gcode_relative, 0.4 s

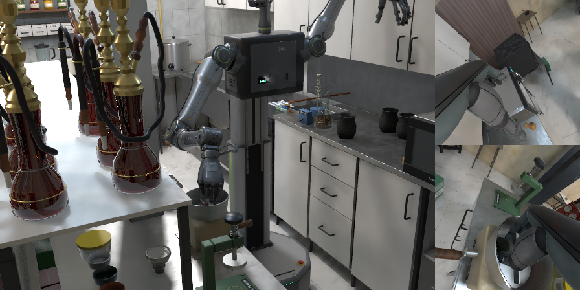R 681 -568 1024, -2 -5 -100, 94 -34 0, 16, tips 18 32 148, 18 80 149, 8 53 77, -12 50 69, -26 49 63. L 444 406 1588, 0 0 -100, -100 0 0, 114, tips 18 13 147, 25 -124 148, 5 -124 149, -15 -125 145, -33 -123 122. Camera 2057 -1170 1775, -86 39 -33, 42 91 -3

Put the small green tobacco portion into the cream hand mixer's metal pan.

T1 G91 G1 X-0.4 Y-0.2 Z21.3 A0.0 B0.0 C0.0 S19.4
T1 M100 (thumb) 0.0 -3.6 0.2
T1 M100 (index) 0.3 4.2 0.2
T2 G91 G1 X-0.1 Y0.0 Z0.0
